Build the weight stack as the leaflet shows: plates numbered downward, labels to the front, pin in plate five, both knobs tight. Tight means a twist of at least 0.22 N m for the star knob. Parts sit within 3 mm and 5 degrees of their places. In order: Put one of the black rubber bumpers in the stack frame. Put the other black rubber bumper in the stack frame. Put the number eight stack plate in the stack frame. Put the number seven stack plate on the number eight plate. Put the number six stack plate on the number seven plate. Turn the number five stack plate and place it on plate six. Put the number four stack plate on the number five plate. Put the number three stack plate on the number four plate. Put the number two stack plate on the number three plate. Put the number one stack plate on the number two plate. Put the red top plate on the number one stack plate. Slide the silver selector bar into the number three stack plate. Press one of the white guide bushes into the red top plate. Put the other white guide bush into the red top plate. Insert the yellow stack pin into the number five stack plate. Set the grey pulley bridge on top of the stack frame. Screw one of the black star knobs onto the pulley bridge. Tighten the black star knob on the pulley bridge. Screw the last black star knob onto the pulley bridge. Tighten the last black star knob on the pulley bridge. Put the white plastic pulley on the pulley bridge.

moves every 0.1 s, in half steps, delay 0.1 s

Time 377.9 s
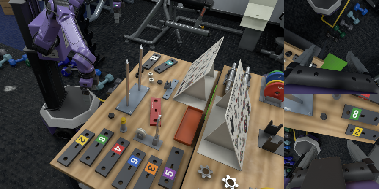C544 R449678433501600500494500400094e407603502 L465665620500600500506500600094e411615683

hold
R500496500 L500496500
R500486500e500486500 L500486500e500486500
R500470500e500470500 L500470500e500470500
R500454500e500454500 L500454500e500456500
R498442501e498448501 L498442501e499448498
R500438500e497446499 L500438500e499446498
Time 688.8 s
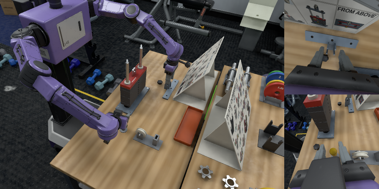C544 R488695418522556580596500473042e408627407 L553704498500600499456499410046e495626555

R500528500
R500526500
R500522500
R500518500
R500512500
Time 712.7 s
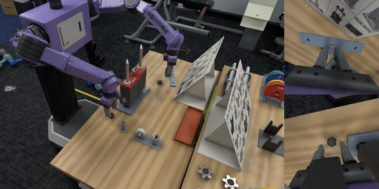C544 R471710436499600501543500590050e409602414 L552688502499600500504500400030e494612562

L495448507500460500500
L495448507500460500500
L496448505499460498500
L499452505501460497500
L498454504502460499500
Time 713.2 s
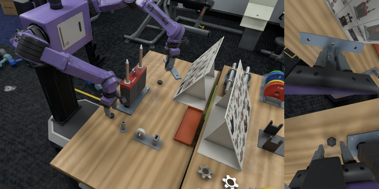C544 R471710436499600501543500590050e409602414 L551677504500600499536500407030e493605563

L497456502502460499500
L497456502500458500500
L497456502499458498500
L496456505500460500500
L496456505500460500500
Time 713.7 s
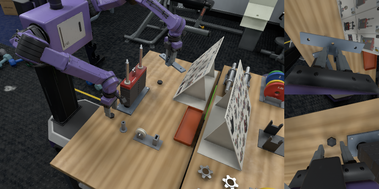C544 R471710436499600501543500590050e409602414 L551669505499600500561500421030e491601563

L497456502500460500500
L497456502501460497500e494478501
L497456502502460499500
L498456504500460500500
L498458504500460500500
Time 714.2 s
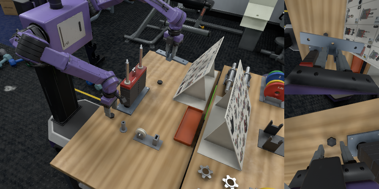C544 R471710436499600501543500590050e410602414 L550660506499600500585500447030e488596563

L499458503501460497500
L497458502502460499500
L497456502500458500500
L495456503500460500500
L498456504500460500500
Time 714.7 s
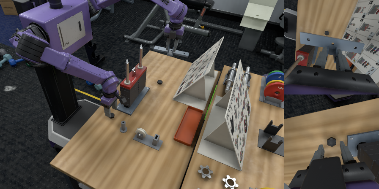C544 R471710436499600501543500590050e410602414 L550651506499600500597501477030e486592561

L494456501502460499500
L492458498502458499500
L490458494502460499500
L486458492500460500500
L486460492500460500500
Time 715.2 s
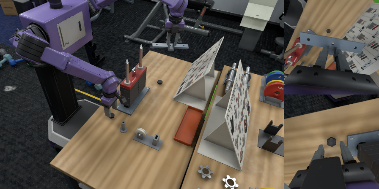C544 R471710436499600501543500590050e410602414 L548643506499600500600501508030e483589559

L485460490500460500500
L484458488502460499500
L484458488502460499500
L484458488502460499500
L484460488500460500500
